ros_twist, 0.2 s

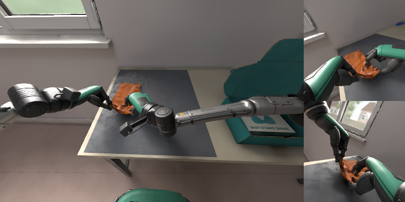R 470 120 32, 27 45 -85, 79 40 46, 26, tips 15 26 124, 23 67 125, 6 67 125, -10 40 66, -21 39 59. L 458 198 61, 10 -39 -92, -99 8 -14, 0, tips 15 -39 126, 17 -53 126, 7 -45 62, -10 -43 56, -22 -42 51. Base. Head 3 34. Camera 191 5 394, 67 5 -74, 6 -100 -1

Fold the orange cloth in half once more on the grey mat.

right_twist: {linear: {x: -0.008, y: -0.004, z: -0.002}, angular: {x: 0.00, y: 0.00, z: 0.00}}
right_gripper: {position: 0.019}
right_thumb: {thumb_x: 0.000, thumb_y: 0.012, thumb_z: 0.000}
right_index: {index_x: 0.000, index_y: -0.018, index_z: 0.000}
right_middle: {middle_x: 0.000, middle_y: -0.013, middle_z: 0.000}
right_ring: {ring_x: 0.000, ring_y: 0.000, ring_z: 0.000}
right_little: {little_x: 0.000, little_y: 0.000, little_z: 0.000}
left_twist: {linear: {x: 0.000, y: 0.000, z: 0.000}, angular: {x: 0.00, y: 0.00, z: 0.00}}
left_gripper: {position: 0.000}
left_thumb: {thumb_x: 0.000, thumb_y: 0.000, thumb_z: 0.000}
left_index: {index_x: 0.000, index_y: 0.000, index_z: 0.000}
left_middle: {middle_x: 0.000, middle_y: 0.000, middle_z: 0.000}
left_ring: {ring_x: 0.000, ring_y: 0.000, ring_z: 0.000}
left_little: {little_x: 0.000, little_y: 0.000, little_z: 0.000}
cmd_vel: {linear: {x: 0.000, y: 0.000}, angular: {z: 0.00}}
head: {pan: 0.00, tilt: 0.00}
